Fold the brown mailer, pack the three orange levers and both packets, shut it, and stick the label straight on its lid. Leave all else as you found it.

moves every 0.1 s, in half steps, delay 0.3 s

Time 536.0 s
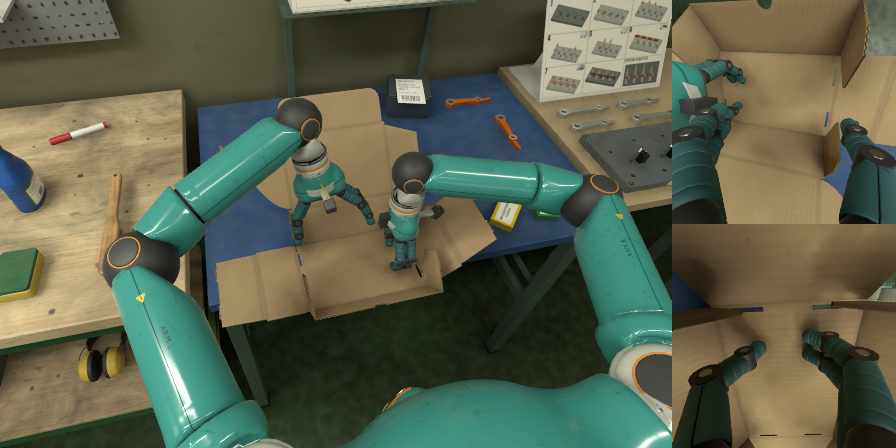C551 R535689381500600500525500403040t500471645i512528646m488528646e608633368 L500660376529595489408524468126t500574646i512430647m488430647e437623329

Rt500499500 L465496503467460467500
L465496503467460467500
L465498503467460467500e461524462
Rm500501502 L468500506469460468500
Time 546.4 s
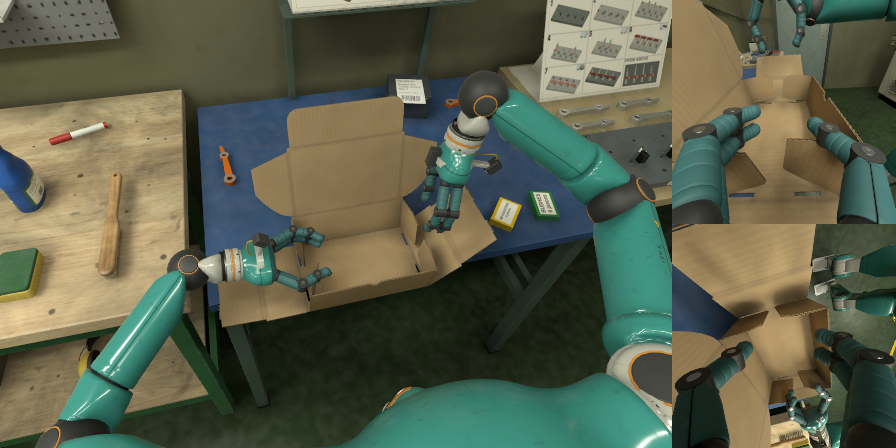C551 R549653380481597485499485401069t500456646i512542646m488542647e622631365 L494671365595518526524509403047t500532645i512468646m488468646e412669282

R577514499465544529500 Lt500508501i500494501m500493501
R575528497465544529500 Lt500506501m500493501
R574534496469544527500 Lt500506501i500496500
R570536494471542525500 Li500497500m500494501
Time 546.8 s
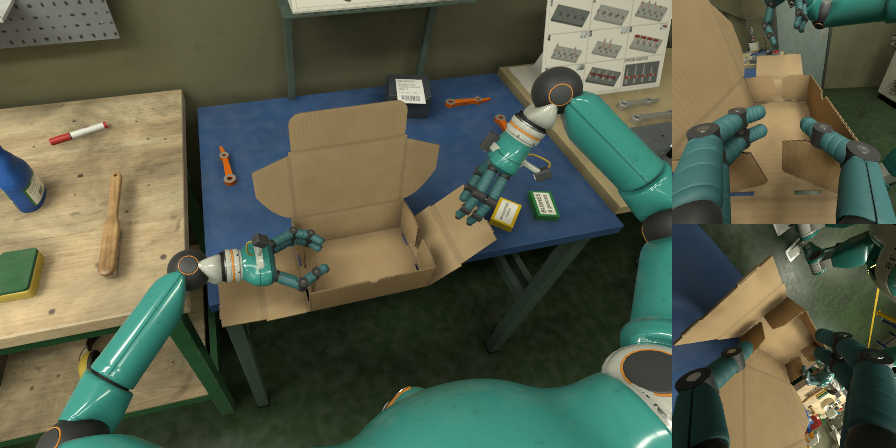C551 R565649380454585474473459413069t500456646i512542646m488542647e643634354 L494671365595518526524509403038t500528644i512471646m488473645e412669282

R562534495472538524500 Lt500504500
R558534497473536522500 Lt500503500i500498500
R554544496476534522500
R549556495477532520500e531534433
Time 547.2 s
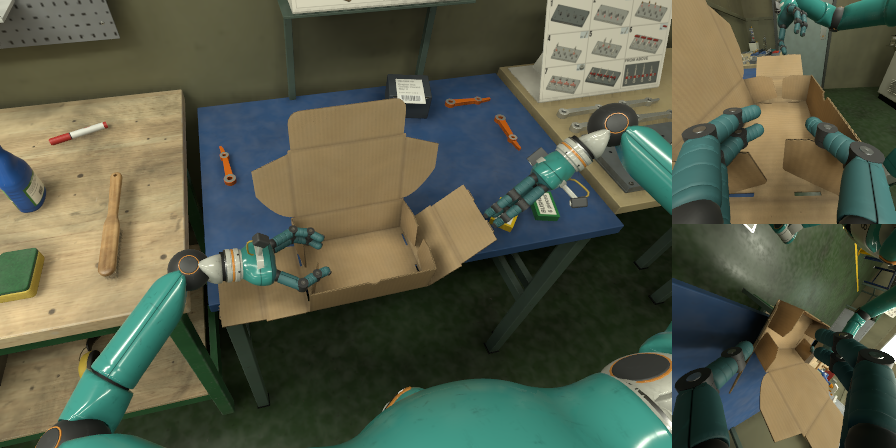C551 R582656379428565476458431441069t500456646i512542646m488542647e666636331 L494671365595518526524509403049t500533645i512466646m488469646e412669282

R548570494477530520500e522570439
R548588494475532519500e515586438 Lt500502500
R546606493475532519500e504602435 Lm500497500
R539612492479530517500
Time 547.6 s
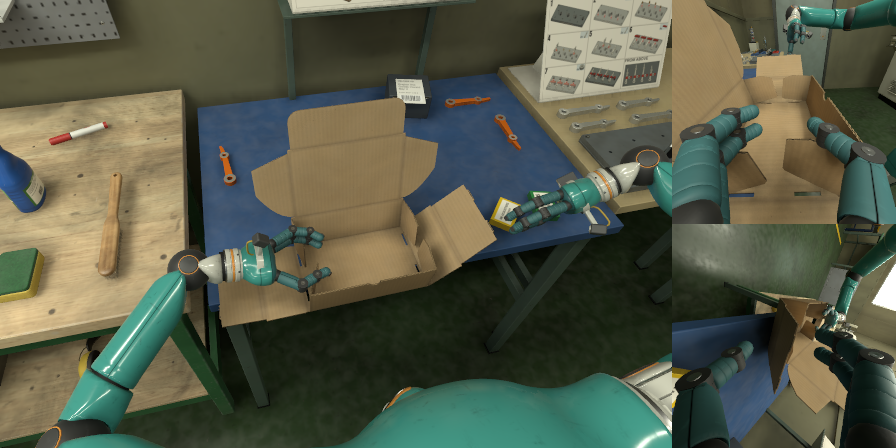C551 R592663378415550485458418462069t500456646i512542646m488542647e672638319 L494671365595518526524509403051t500535645i512465646m488468647e412669282

R528614494485522513500
R515616494492512507500
R499610494496504502500e479554491 Lm500497500
R478586496
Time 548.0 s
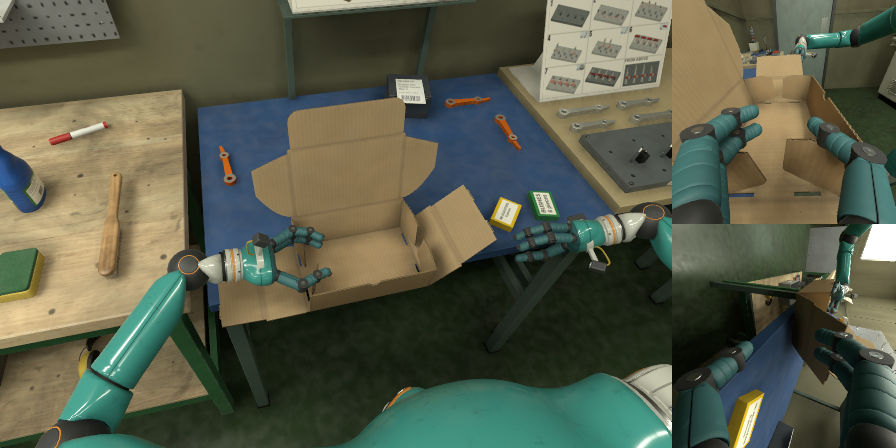C551 R601683377407536498465408486069t500456646i512542646m488542647e673658306 L494671365595518526524509403052t500535645i512465646m488467647e412669282

R460556497
R448532498
R450510499
R472472501
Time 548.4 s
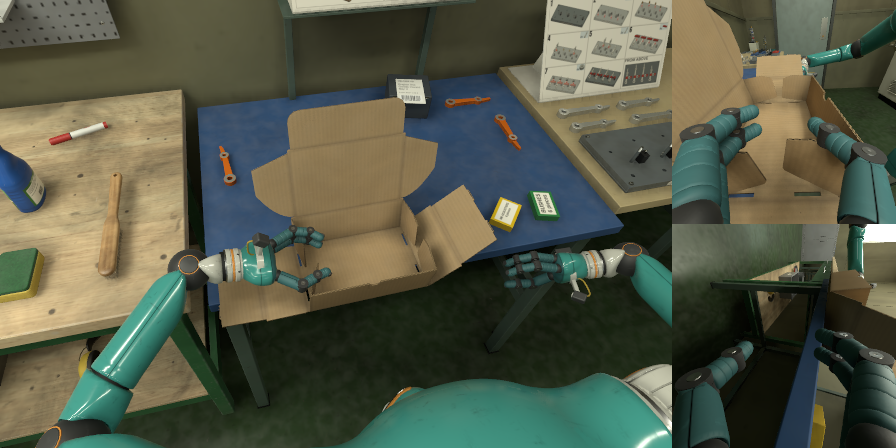C551 R602705375405532502468406492069t500456646i512542646m488542647e669671303 L494671365595518526524509403052t500535645i512465646m488467647e412669282

R492440501501500498500e519464502
R496426499501500496500e526450502
R485428496502500491500e523448503
R476430495503500487500e521444509
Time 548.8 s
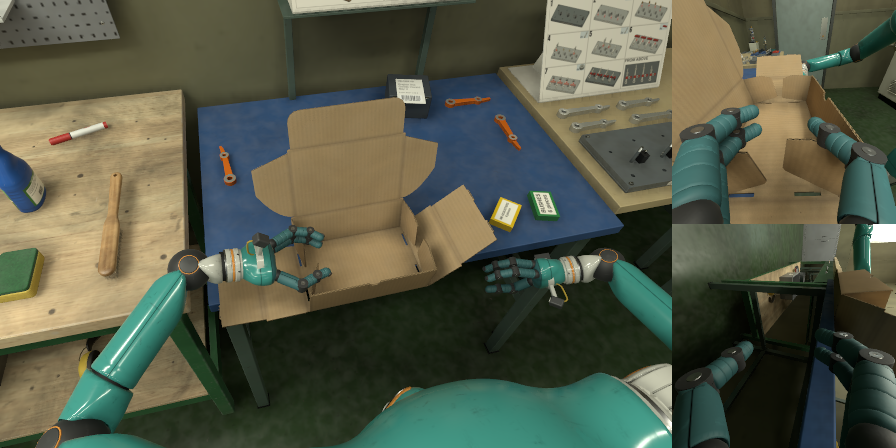C551 R592707375406533502467406492069t500456646i512542646m488542647e667674303 L494671365595518526524509403052t500535645i512465646m488467647e412669282

R469432494504498485500e520438513
R460436492504498485500e515436519
R455438493503500482500
R450446497503500482500
